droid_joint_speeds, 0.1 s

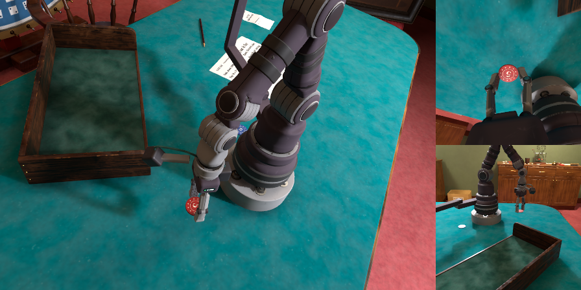R joints -25 16 5 133 1 31 28, 168 92 89, 0 0 -100, 0 -100 0, 38. Camera 291 346 568, -30 -60 -74, -95 23 20

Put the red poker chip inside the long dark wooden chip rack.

[0.56, -0.15, -0.48, -0.44, -0.13, 0.59, -0.95, 0.70]
